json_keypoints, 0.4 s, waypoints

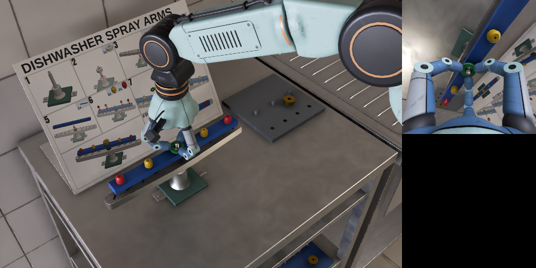R 488 324 116, 1 0 -100, 97 23 1, 24, tips 0 -21 133, 16 10 132, -17 9 132. Camera -117 537 775, 66 -29 -70, -42 -91 -2
{"arm": {"points": [487.2, 323.8, 236.3, 466.9, 318.8, 116.1, 509.3, 328.6, 116.4], "thumb": [0.0, -21.3, 132.6], "index": [16.2, 9.6, 131.6], "middle": [-16.9, 9.0, 132.2]}}

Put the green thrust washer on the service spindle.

{"arm": {"points": [487.7, 322.3, 236.1, 474.3, 318.9, 116.0, 502.4, 325.4, 116.2], "thumb": [0.0, -11.8, 126.8], "index": [6.2, 3.6, 124.8], "middle": [-5.5, 2.1, 124.7]}}
